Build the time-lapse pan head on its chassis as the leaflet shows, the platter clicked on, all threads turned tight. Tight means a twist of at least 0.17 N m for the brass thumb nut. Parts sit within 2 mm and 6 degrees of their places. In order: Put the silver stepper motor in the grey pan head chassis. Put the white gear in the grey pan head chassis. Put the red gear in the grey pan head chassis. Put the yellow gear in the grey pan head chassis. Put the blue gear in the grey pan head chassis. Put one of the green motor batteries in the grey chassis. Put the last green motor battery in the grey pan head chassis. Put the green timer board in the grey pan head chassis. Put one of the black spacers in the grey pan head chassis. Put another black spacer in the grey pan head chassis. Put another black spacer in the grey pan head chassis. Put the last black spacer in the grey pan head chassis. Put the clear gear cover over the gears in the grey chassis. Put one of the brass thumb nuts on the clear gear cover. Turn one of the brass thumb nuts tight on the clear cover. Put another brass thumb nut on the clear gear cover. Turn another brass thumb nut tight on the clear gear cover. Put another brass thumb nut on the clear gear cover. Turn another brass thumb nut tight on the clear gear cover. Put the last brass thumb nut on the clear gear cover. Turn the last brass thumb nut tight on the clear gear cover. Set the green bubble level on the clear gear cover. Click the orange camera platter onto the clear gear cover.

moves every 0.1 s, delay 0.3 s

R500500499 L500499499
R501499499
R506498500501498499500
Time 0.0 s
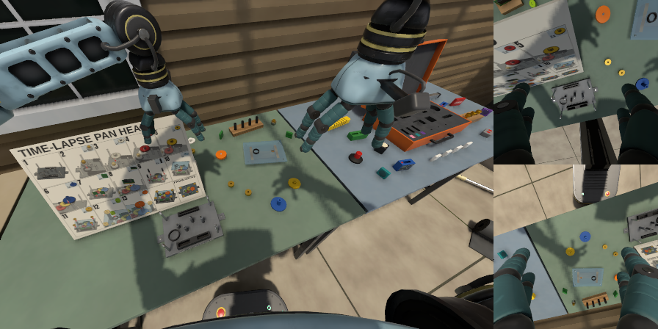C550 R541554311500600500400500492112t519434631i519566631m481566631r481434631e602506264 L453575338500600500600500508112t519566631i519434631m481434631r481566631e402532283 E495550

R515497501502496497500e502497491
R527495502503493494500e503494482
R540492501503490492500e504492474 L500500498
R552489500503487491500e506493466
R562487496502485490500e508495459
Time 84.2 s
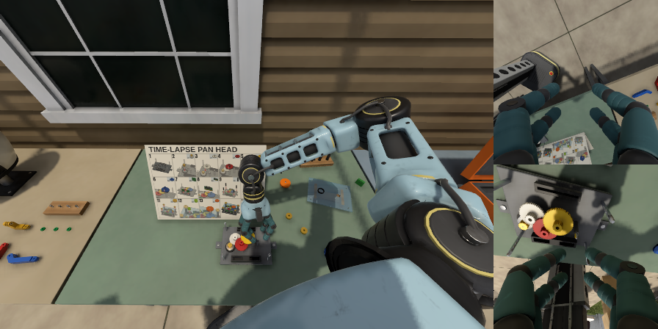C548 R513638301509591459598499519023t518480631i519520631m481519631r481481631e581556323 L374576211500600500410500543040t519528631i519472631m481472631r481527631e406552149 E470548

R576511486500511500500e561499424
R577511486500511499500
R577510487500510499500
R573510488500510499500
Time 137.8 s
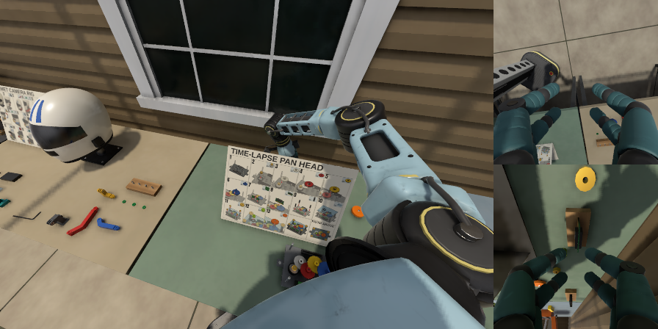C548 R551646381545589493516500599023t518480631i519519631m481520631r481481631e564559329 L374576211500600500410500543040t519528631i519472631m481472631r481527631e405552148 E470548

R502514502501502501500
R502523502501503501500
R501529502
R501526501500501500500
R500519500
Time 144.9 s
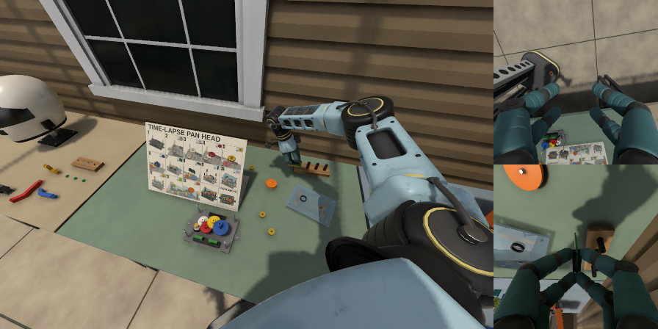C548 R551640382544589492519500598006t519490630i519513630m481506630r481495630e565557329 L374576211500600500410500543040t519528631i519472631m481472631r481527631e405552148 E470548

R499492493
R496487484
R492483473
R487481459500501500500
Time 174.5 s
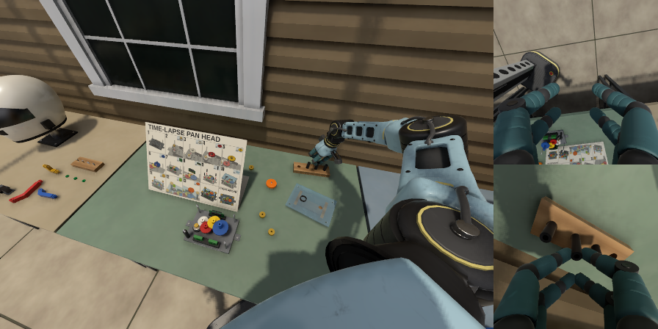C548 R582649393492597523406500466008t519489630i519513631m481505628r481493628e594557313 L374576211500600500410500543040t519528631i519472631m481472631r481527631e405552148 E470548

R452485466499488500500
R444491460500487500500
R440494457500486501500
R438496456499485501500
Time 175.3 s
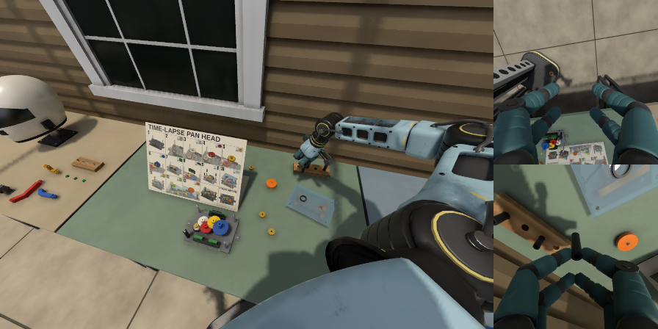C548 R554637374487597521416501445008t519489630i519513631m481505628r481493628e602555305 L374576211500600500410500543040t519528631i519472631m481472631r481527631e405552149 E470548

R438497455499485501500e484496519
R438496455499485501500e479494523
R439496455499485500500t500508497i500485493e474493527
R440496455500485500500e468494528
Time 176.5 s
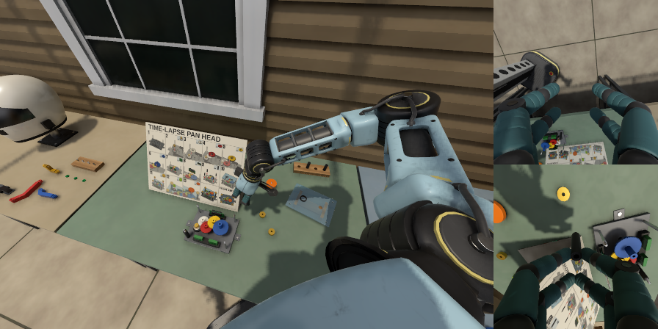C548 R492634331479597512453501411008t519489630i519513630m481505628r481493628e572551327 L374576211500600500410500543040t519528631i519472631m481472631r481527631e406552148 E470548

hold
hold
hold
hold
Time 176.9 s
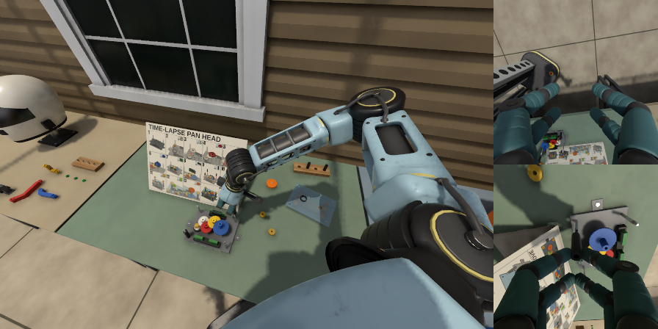C548 R484634325478597510460500408008t519489630i519513630m481505628r481493628e566552329 L374576211500600500410500543040t519528631i519472631m481472631r481527631e406552148 E470548

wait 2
R502499501
R502500501
R502500501
hold
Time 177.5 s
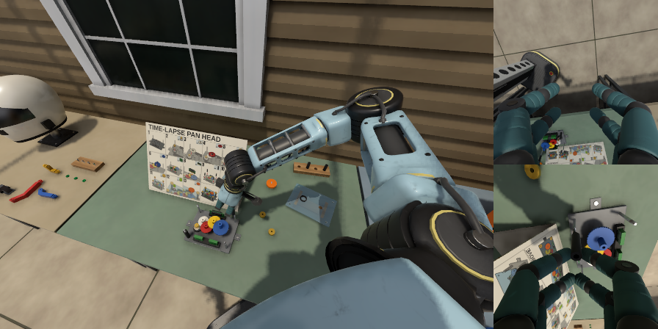C548 R483634324478597510460500408008t519489630i519513630m481505628r481493628e566552329 L374576211500600500410500543040t519528631i519472631m481472631r481527631e406552148 E470548

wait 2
R502501500
R502503500
R502505500
R502507500
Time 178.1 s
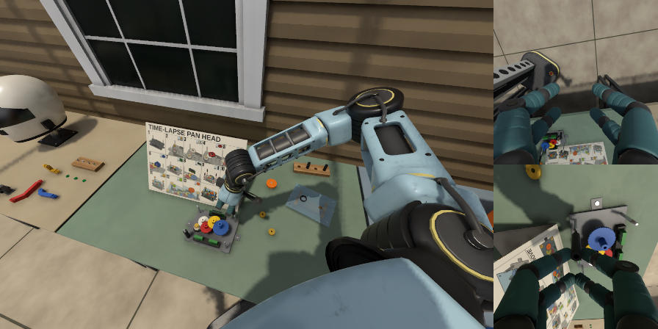C548 R484634325478597510460500408008t519489630i519513630m481505628r481493628e566552329 L374576211500600500410500543040t519528631i519472631m481472631r481527631e406552148 E470548

R502508500
R502507500
hold
hold
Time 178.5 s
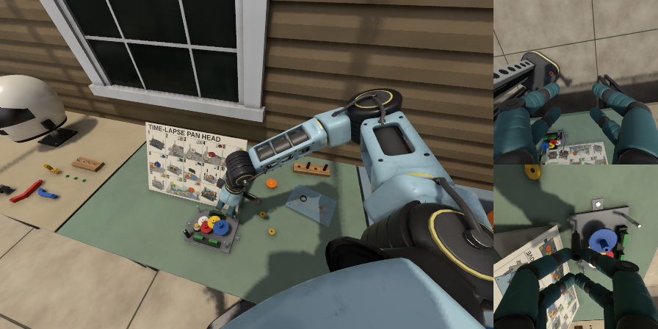C548 R484637325478597510460500408008t519489630i519513630m481505628r481493628e566553329 L374576211500600500410500543040t519528631i519472631m481472631r481527631e406552148 E470548

hold
R501500499
hold
hold
R501505500
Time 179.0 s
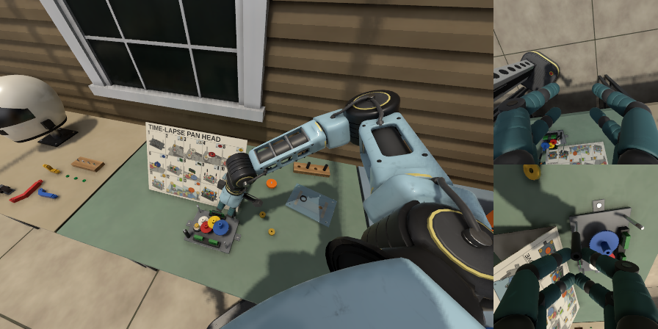C548 R484637325478597510460500408008t519489630i519513630m481505628r481493628e566554329 L374576211500600500410500543040t519528631i519472631m481472631r481527631e406552148 E470548

R501512500
R502521499e493508501
R502528499e491509502
R501531499
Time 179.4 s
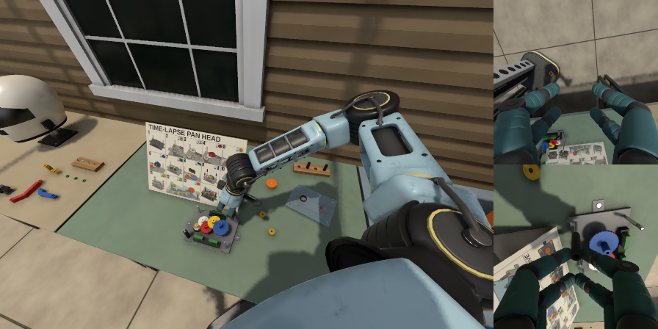C548 R484638325478597510460500408008t519489630i519513630m481505628r481493628e565554329 L374576211500600500410500543040t519528631i519472631m481472631r481527631e406552148 E470548

R501529499
R501521500
R501514500
hold
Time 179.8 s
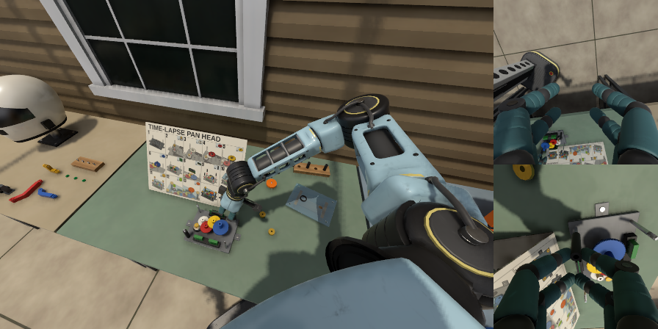C548 R484647325478597510460500408008t519489631i519513630m481505628r481493628e562557330 L374575211500600500410500543040t519528631i519472631m481472631r481527631e405552149 E470548

R501503500
hold
hold
hold
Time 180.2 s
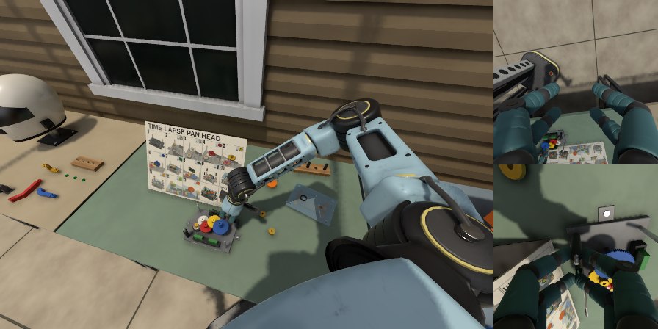C548 R484651325478597510460500408008t519489631i519513630m481505628r481493628e561559330 L374575211500600500410500543040t519528631i519472631m481472631r481527631e405552149 E470548

Rt500504499i500493498m500497499r500504499
Rt500499500i500499500m500501500r500501500
Rt500498500i500502500m500502500r500498500
Rt500496500i500504500m500504500r500496500
Rt500496500i500504500m500504500r500496500
hold
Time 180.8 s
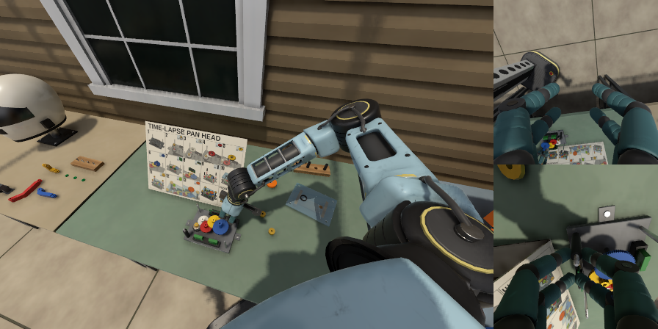C548 R484651325478597510460500408011t519487631i519514631m481506628r481492629e561559330 L374575211500600500410500543040t519528631i519472631m481472631r481527631e405552149 E470548

Rt500497500i500501500m500506501r500496501
Rm500507502r500495502
Ri500501500m500507502r500495502
Rm500505502r500496501
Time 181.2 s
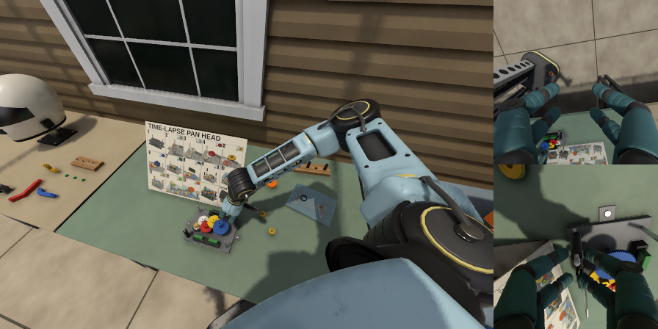C548 R484651325478597510460500408018t519483631i519518631m481511629r481488629e561559330 L374575211500600500410500543040t519528631i519472631m481472631r481527631e405552149 E470548

Rr500497501
hold
Rm500501500
Rm500501500r500499500
R501499499
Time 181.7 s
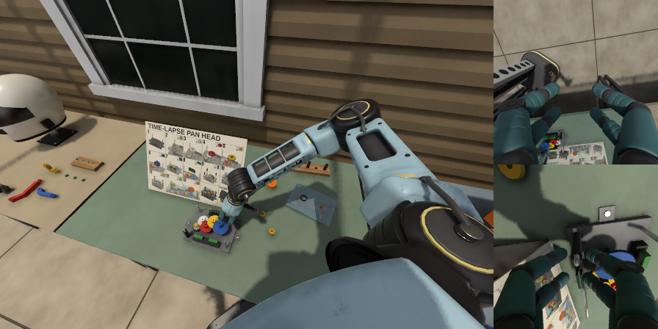C548 R484651325478597510460500408020t519482631i519519631m481518631r481482631e561559330 L374575211500600500410500543040t519528631i519472631m481472631r481527631e405552149 E470548

R501495499
R501489500
R503481500
R506474502
R514470505500502500500
R523470510500504500500t500498500i500502500m500502500r500498500e530485492
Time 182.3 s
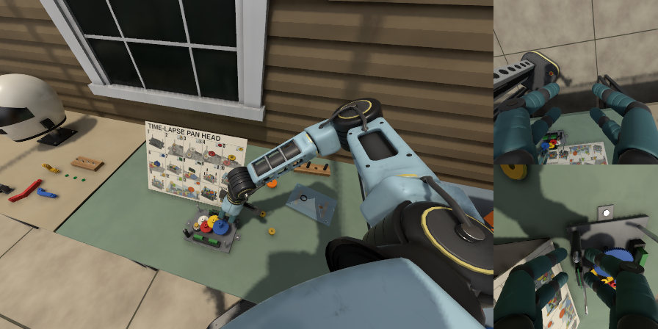C548 R484647325478597510460500408020t519482631i519519631m481518631r481482631e562558330 L374575211500600500410500543040t519528631i519472631m481472631r481527631e405552149 E470548

R537478516500506500500e540487487
R548486521499507500500i500501500e548491481
R559494525499508500500e555497473
R565499527500509500500
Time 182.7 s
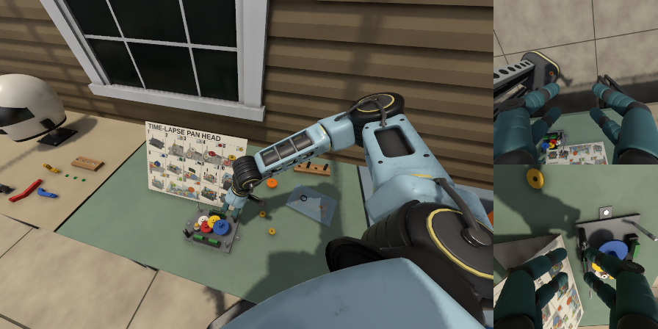C548 R491640328478597511457500410023t519481631i519520631m481519631r481481631e572554327 L374576211500600500410500543040t519528631i519472631m481472631r481527631e406552148 E470548

R568502528500510500500
R569504529500510499500
R568504531500511499500
R566504534500511499500
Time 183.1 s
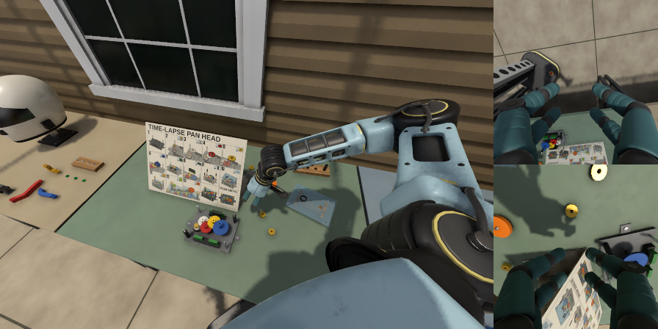C548 R511639337478597512448499414024t519480631i519520631m481520631r481480631e591554316 L374576211500600500410500543040t519528631i519472631m481472631r481527631e405552148 E470548

R562503539500511499500
R558503544500510499500
R554503550500510499500
R550503554501510499500
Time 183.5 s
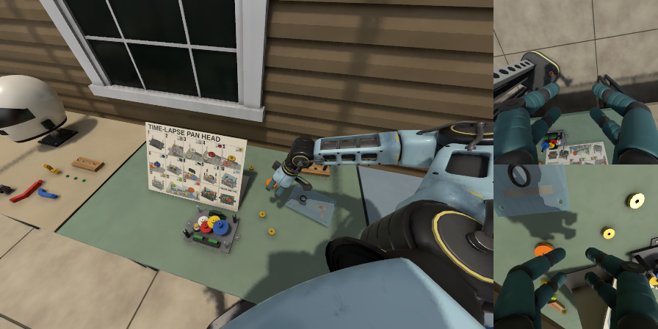C548 R535640350481597515437499422024t519480631i519520631m481520631r481480631e603556304 L374576211500600500410500543040t519528631i519472631m481472631r481527631e405552149 E470548

R547503557501510499500
R545502559501511500500
R544502559501511500500
R542502558501510499500
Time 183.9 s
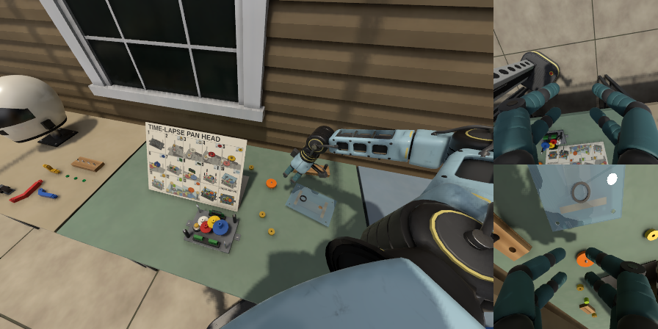C548 R550641366482597516430499429024t519480631i519520631m481520631r481480631e603556303 L374576211500600500410500543040t519528631i519472631m481472631r481527631e405552149 E470548

R538501553502509499500
R533501545502508499500
R525501534502506499500
R517500524501504499500
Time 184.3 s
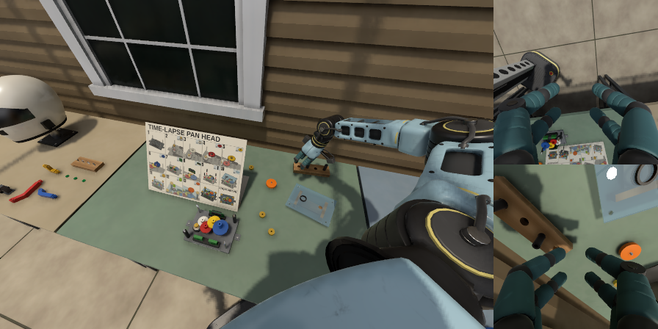C548 R564642385484597517422499438024t519480631i519520631m481520631r481480631e597556310 L374576211500600500410500543040t519528631i519472631m481472631r481527631e405552148 E470548

R509500513
hold
R501500501501501500500
hold
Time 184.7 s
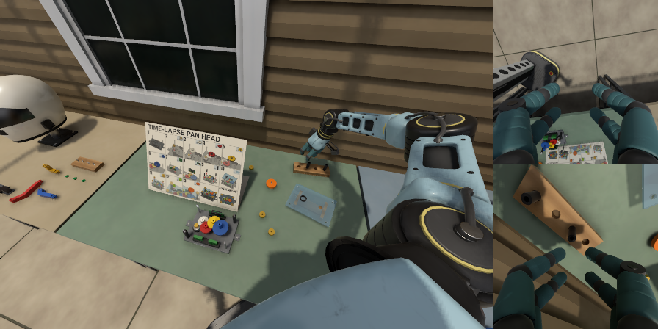C548 R571642394486597519419499442024t519480631i519520631m481520631r481480631e592557315 L374576211500600500410500543040t519528631i519472631m481472631r481527631e405552148 E470548

hold
hold
hold
hold
R499499498
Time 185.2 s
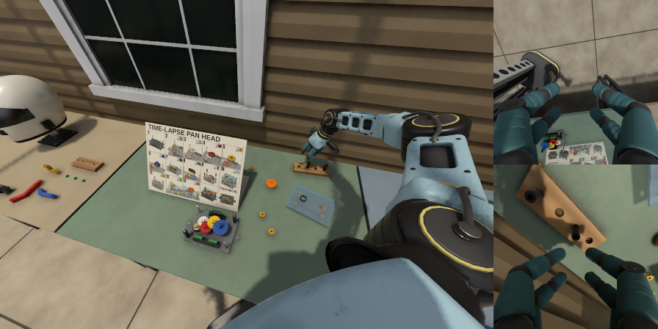C548 R572643395486597520418500443024t519480631i519520631m481520631r481480631e591557316 L374576211500600500410500543040t519528631i519472631m481472631r481527631e405552148 E470548

hold
hold
R500499499
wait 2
R501506499
R501514499e493502506
R501523499
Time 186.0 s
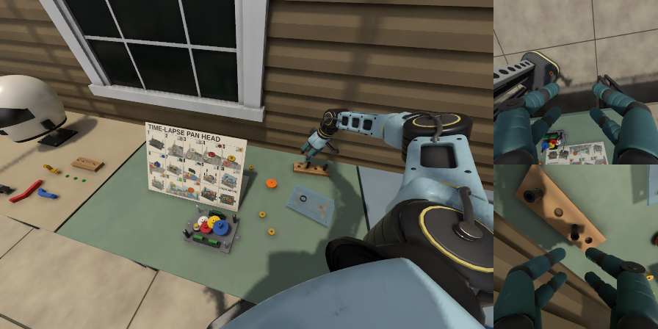C548 R571643395486597520418500443024t519480631i519520631m481520631r481480631e592557315 L374576211500600500410500543040t519528631i519472631m481472631r481527631e405552148 E470548

R501528499
R502525498
R502518498
R501510498
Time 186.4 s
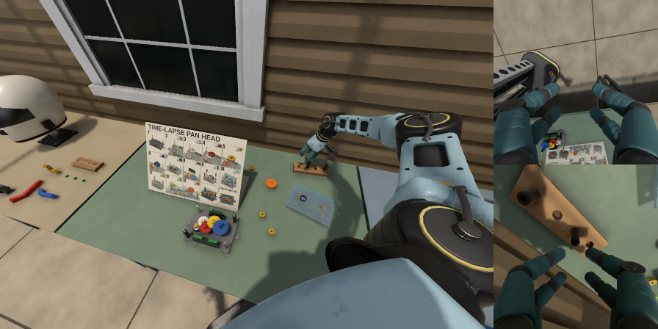C548 R571650395486597519418499443024t519480631i519520631m481520631r481480631e589559318 L374576211500600500410500543040t519528631i519472631m481472631r481527631e405552148 E470548

hold
hold
Rt500505500i500495500m500495500r500505500
hold
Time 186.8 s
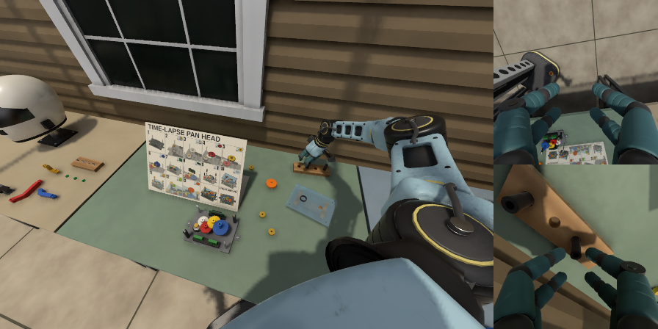C548 R572654394486597520418500443024t519480631i519520631m481520631r481480631e587561318 L374576211500600500410500543040t519528631i519472631m481472631r481527631e405552148 E470548

Rr500505500
Rt500505500i500495500m500495500r500505500
Ri500495500m500495500r500505500
Rt500503500i500496499m500496499r500504499
Rt500505497i500491496m500492496r500508496
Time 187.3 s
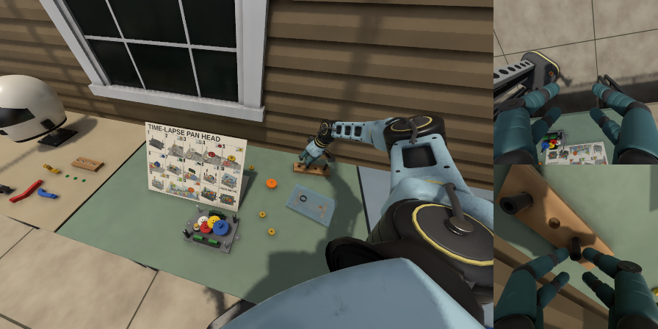C548 R572654394486597520418500443015t519485631i519516631m481516631r481484631e587561318 L374576211500600500410500543040t519528631i519472631m481472631r481527631e405552148 E470548

Rt500509496i500486493m500488494r500512494
hold
Rt500509497i500486495m500492497r500508497
Ri500487495
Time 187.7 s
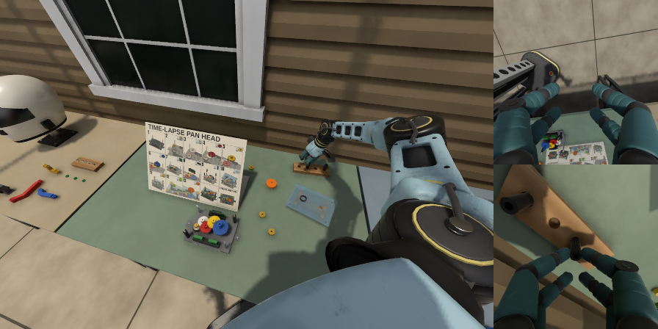C548 R572654395486597520418500443010t519487631i519513631m481509629r481491629e587561319 L374576211500600500410500543040t519528631i519472631m481472631r481527631e405552148 E470548

Rt500506498i500491497m500498499r500503499
Rt500503499i500494498m500501501r500499501
hold
hold
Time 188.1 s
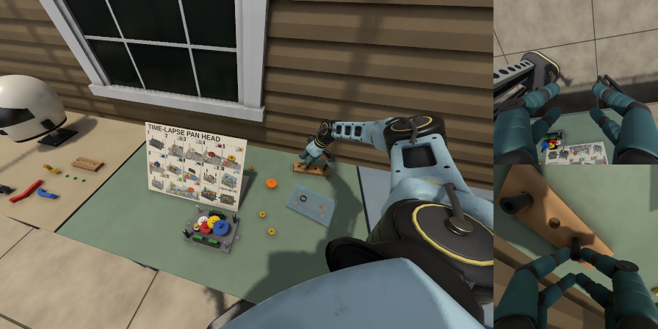C548 R572654394486597520418500443009t519488630i519513631m481506628r481494628e587561319 L374576211500600500410500543040t519528631i519472631m481472631r481527631e405552148 E470548

R500493500
R500485499
R498474497
R494466493500498500500
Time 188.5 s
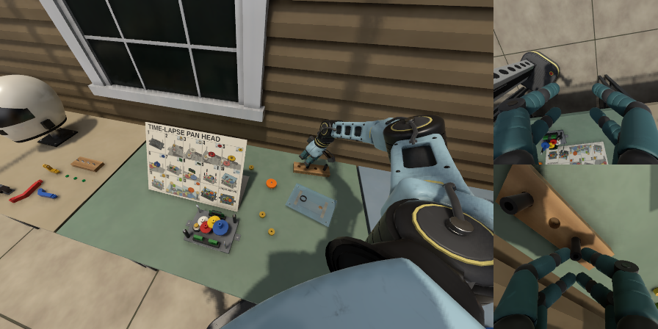C548 R572654395486597520418500443010t519487631i519513631m481508629r481493629e587561318 L374576211500600500410500543040t519528631i519472631m481472631r481527631e405552148 E470548

R485464484500497500500m500499499r500501499
R475468474500494500500t500505498i500492497m500497499r500503499
R463477461500492500500t500506498i500490496m500496498r500504498
R453484452499490500500t500507497i500489495m500495497r500505497
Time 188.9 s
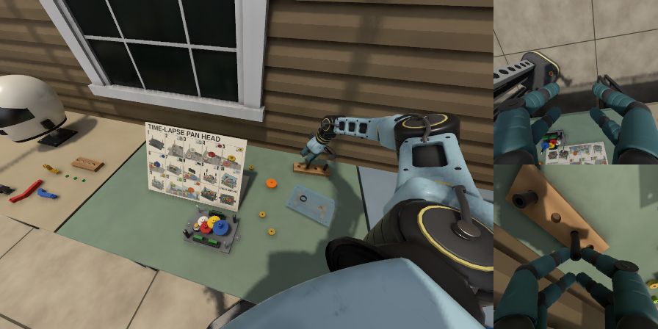C548 R571645393486597520419500442010t519487631i519513631m481508629r481493629e592556315 L374576211500600500410500543040t519528631i519472631m481472631r481527631e405552148 E470548

R447489446499489500500t500508497i500487495m500494497r500506497
R444492444499488500500t500509497i500486494m500493497r500507497
R444493443499488501500
R444493442499488501500
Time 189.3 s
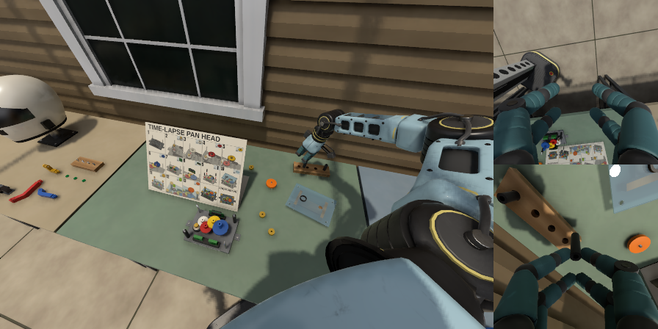C548 R558638381485597519424501435009t519488630i519513631m481506628r481494628e600555308 L374576211500600500410500543040t519528631i519472631m481472631r481527631e405552149 E470548

R444493442499488501500r500507497
R444493442499488501500
R444493442499488501500e489497514
R444493442499488501500e483496519
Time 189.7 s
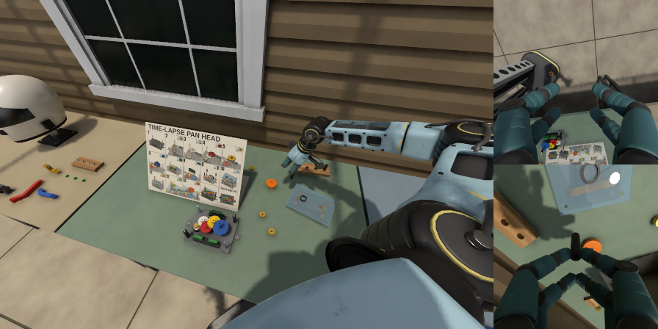C548 R537635360483597516435501424008t519488631i519513631m481506628r481494628e602555306 L374576211500600500410500543040t519528631i519472631m481472631r481527631e405552149 E470548

R444493442499488501500e477495524
R445493442499488500500e470495528
R445493442499488500500e463494532
R446493442499488500500e455495534
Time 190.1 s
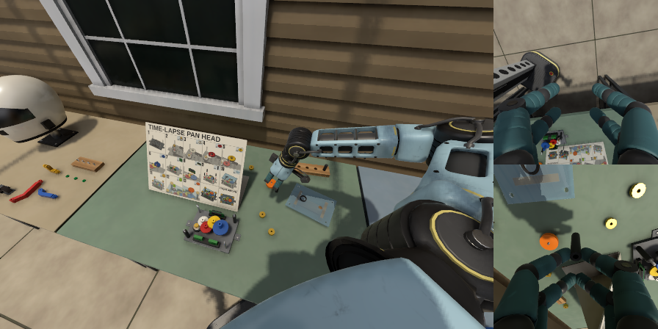C548 R520633344480597514444501417008t519488631i519513631m481506628r481494628e597554311 L374576211500600500410500543040t519528631i519472631m481472631r481527631e405552149 E470548

R445494443499488501500e447496533
R446494442499488501500e438497531
R447494443499488501500e433499527
R449496446499489501500e432499522
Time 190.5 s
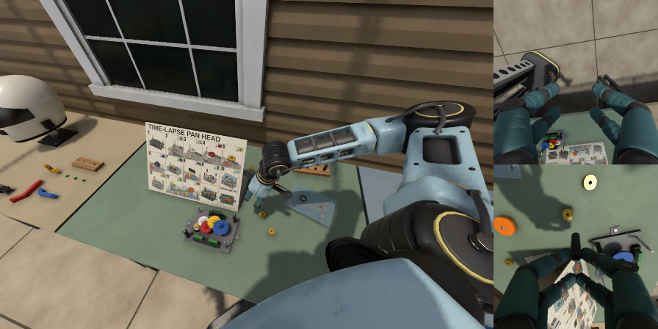C548 R499631323479597511457501410008t519488631i519513631m481506628r481494628e583552322 L374576211500600500410500543040t519528631i519472631m481472631r481527631e405552149 E470548

R457502454499490501500
R467508463499492501500
R480512476
R490512487
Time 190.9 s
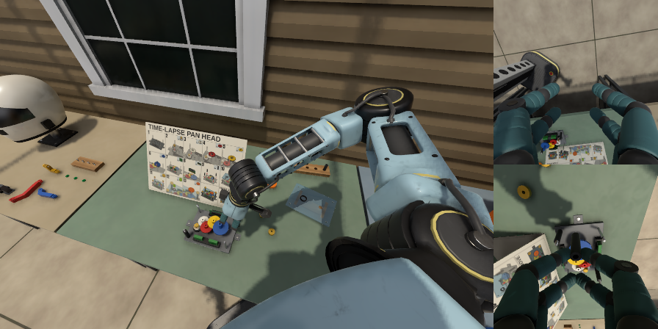C548 R484629307478597508467501406008t519488631i519513631m481506628r481494628e561552330 L374576211500600500410500543040t519528631i519472631m481472631r481527631e406552148 E470548

R497509495500499501500
hold
hold
hold
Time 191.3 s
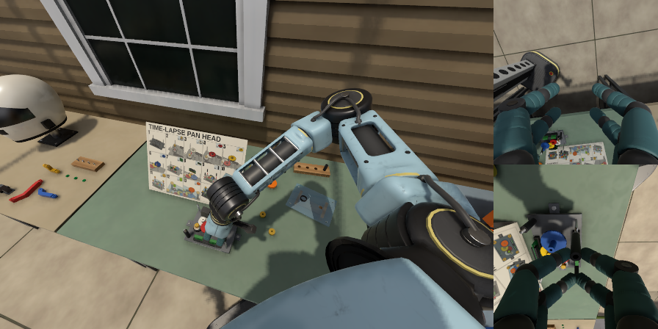C548 R477633300477597506473500404008t519488631i519513631m481506628r481494628e552555331 L374576211500600500410500543040t519528631i519472631m481472631r481527631e406552149 E470548

hold
hold
hold
R503500500
hold
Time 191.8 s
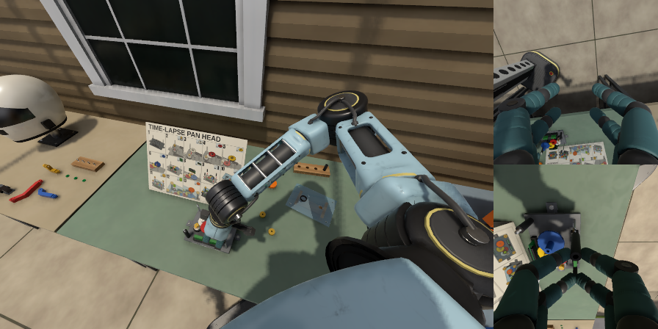C548 R476634300477597507473500404008t519488631i519513631m481506628r481494628e552555331 L374576211500600500410500543040t519528631i519472631m481472631r481527631e406552149 E470548

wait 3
R501501501
R501503501
R502506501
R502507501
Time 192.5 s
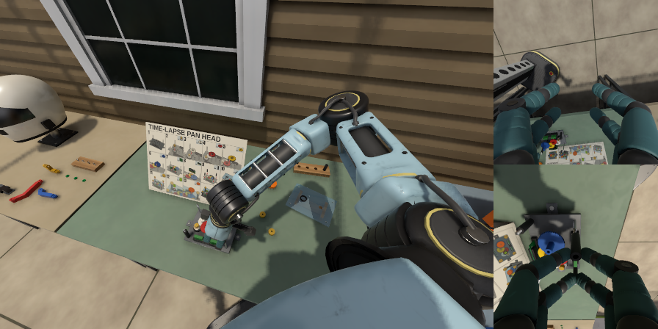C548 R477634300477597507473500404008t519488631i519513631m481506628r481494628e553555331 L374576211500600500410500543040t519528631i519472631m481472631r481527631e406552149 E470548

R502507501
R502506500
R501504500
hold
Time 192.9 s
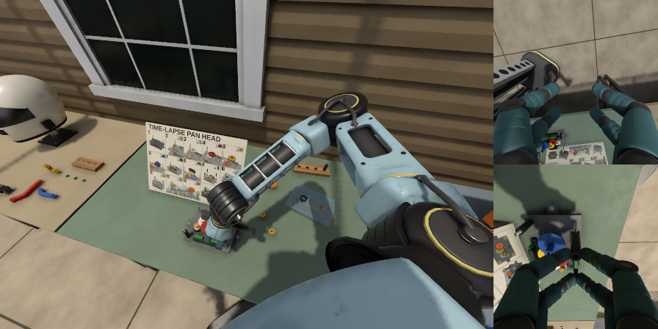C548 R477636300477597506473500404008t519488631i519513631m481506628r481494628e553556331 L374576211500600500410500543040t519528631i519472631m481472631r481527631e406552148 E470548

hold
hold
R502506499
R502512499
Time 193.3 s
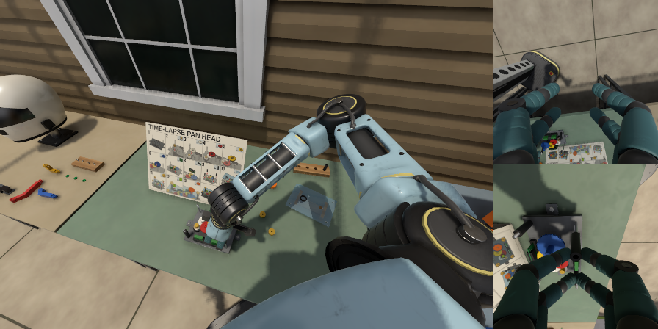C548 R477637300477597507473500404008t519488631i519513631m481506628r481494628e552557331 L374576211500600500410500543040t519528631i519472631m481472631r481527631e406552148 E470548

R502522499e493509499
R501528500
R501530500
R502528500
